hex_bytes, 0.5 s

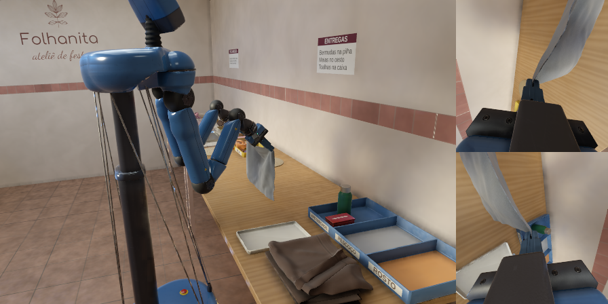R 181 401 1439, 68 71 21, 68 -71 20, 2. L 81 401 1770, 67 71 21, -68 71 -21, 2. Base. Camera 720, -1 28 96, 100 4 0

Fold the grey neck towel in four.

800800800800800800FF1800800800800800800FFF800800800
